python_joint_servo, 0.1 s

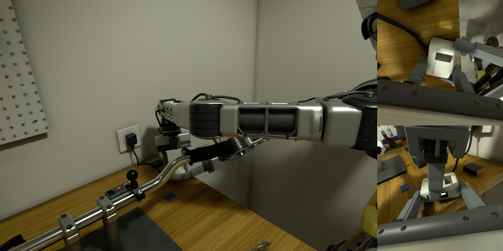R joints 62 -18 -93 44 -156 1 -137, 507 318 920, 40 88 -26, 91 -42 0, 75. L joints 91 40 -103 61 95 -96 -4, 509 342 928, -26 13 -96, -42 -91 -1, 51. Torso joints 431. Camera -69 749 1370, 72 -59 -37, -65 -76 -6
right.servo_j([1.083, -0.318, -1.622, 0.770, -2.729, 0.014, -2.383])
right.gripper.move(0.075)
left.servo_j([1.580, 0.690, -1.806, 1.064, 1.662, -1.668, -0.070])
left.gripper.move(0.051)
torso.move(0.431)

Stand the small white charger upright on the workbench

right.servo_j([1.083, -0.317, -1.621, 0.772, -2.730, 0.014, -2.384])
right.gripper.move(0.065)
left.servo_j([1.574, 0.695, -1.804, 1.067, 1.665, -1.662, -0.073])
left.gripper.move(0.066)
